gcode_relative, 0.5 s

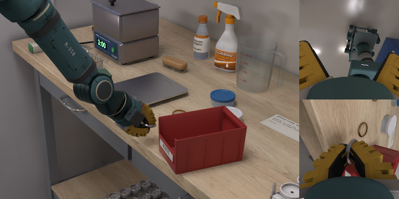R 665 -4 954, 70 1 -71, 71 1 70, 0. L 484 256 1248, 0 0 -100, 0 -100 0, 87. Camera 78 -866 1551, 51 73 -45, 82 -57 0

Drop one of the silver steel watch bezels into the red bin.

T1 G91 G1 X3.5 Y-4.4 Z58.7
